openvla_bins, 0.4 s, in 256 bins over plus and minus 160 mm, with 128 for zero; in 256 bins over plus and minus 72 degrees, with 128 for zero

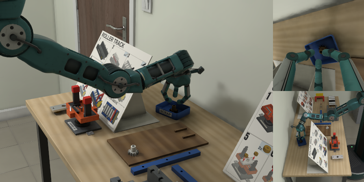R 149 27 1456, -6 74 67, -17 65 -74, 25, tips 0 -21 153, 18 10 152, -18 10 152. Base. Camera 646, 1 -92 -38

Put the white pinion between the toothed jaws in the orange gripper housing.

128 119 124 128 128 128 43 128 128 128 128 128 128 128 128 128 128 128 128
